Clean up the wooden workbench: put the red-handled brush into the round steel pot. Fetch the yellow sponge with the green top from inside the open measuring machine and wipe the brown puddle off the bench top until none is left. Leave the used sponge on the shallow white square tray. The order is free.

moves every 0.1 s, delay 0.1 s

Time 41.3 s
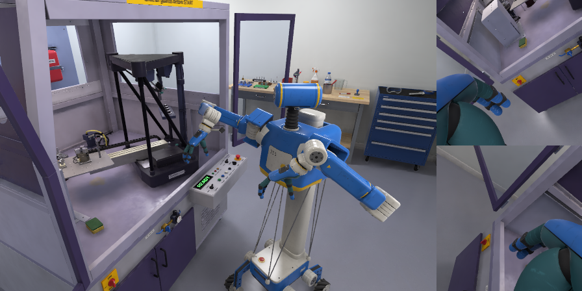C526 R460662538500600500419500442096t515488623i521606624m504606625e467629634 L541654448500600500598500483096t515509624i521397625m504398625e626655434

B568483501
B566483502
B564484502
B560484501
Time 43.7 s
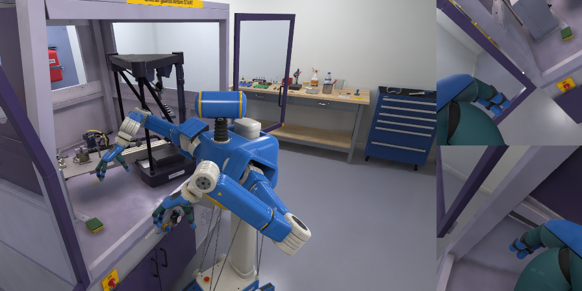C526 R378662504500600500420500441096t515488623i521606624m504606625e387629601 L459654414500600500599500484096t515509624i521397625m504398625e548655402

hold
hold
R495507505
R487516509t500507502i500496501m500498500
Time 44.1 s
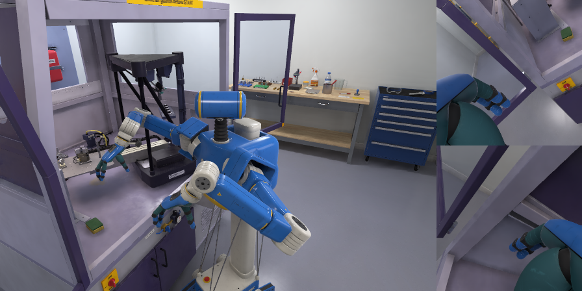C526 R377662503500600500420500440096t515488623i521606624m504606625e387629601 L459654414500600500599500484096t515509624i521397625m504398625e548655402

R478527515500499500500t500503501i500497501m500496500
R473533519t500509503i500494502
R471539522500499500500t500499500i500499500
R471542522
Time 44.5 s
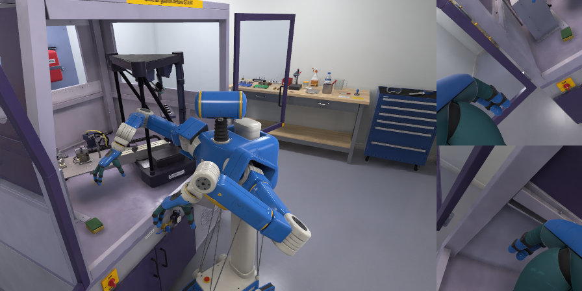C526 R368673509500600500420500440093t515494625i521601626m504603625e390633609 L459654414500600500599500484096t515509624i521397625m504398625e548655402

R470543522500499500500t500497499
R469544522i500504499
R468543522499499501500
R468543522499499501500
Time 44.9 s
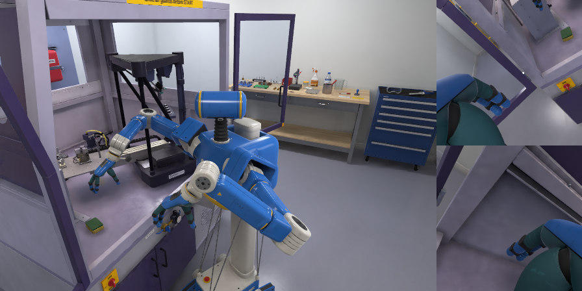C526 R356691518500600501421501439094t515492624i521599626m504602625e394636615 L459654414500600500599500484096t515509624i521397625m504398625e548655402

R468542522500499500500
R468543523500499500500
R468543522
R469543522500499501500
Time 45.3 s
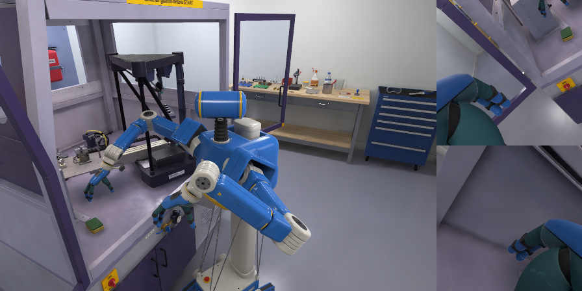C526 R343709526501600500422500437096t515492624i521602625m504602625e394641617 L459654414500600500599500484096t515509624i521397625m504398625e548655402

R470543521
R470543521500499501500e493517492
R470544520
R470542518500499501500
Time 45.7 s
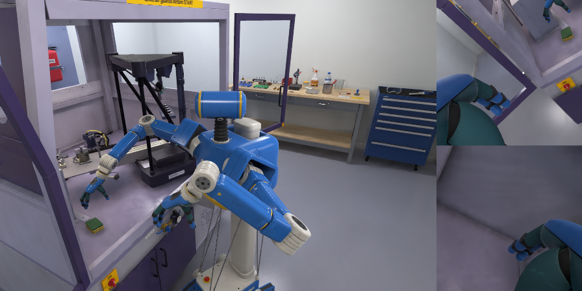C526 R330727535500600500423500436096t515492624i521602625m504602625e391648614 L459654414500600500599500484096t515509624i521397625m504398625e548655402

R475537516
R481531514
R487523511
R490517507
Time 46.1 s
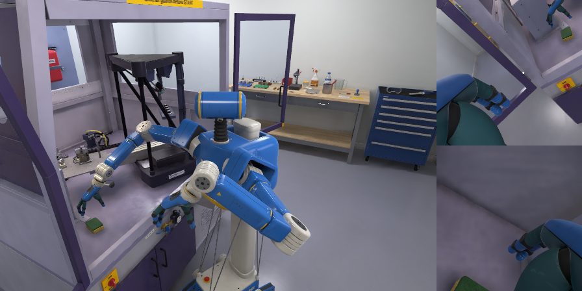C526 R320742540500600500423500436096t515492624i521602625m504602625e389656610 L459654414500600500599500484096t515509624i521397625m504398625e548655402

R495509504500499500500
hold
hold
hold
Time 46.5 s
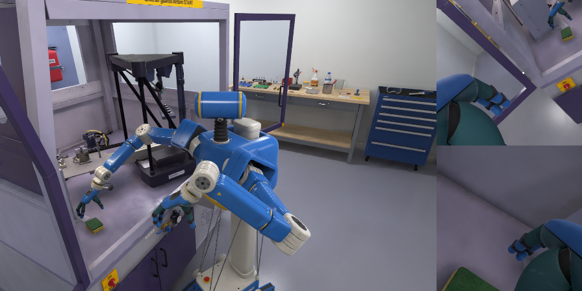C526 R318746542500600500424500435096t515492624i521602625m504602625e389658609 L459654414500600500599500484096t515509624i521397625m504398625e548655402

hold
hold
R501497499
hold
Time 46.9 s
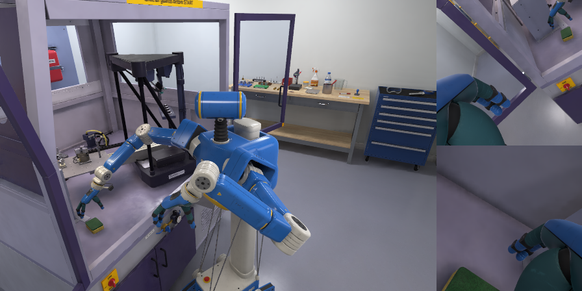C526 R318746542500600500424500435096t515492624i521602625m504602625e389658609 L459654414500600500599500484096t515509624i521397625m504398625e548655402

hold
hold
R500507501500501500500
R499516501
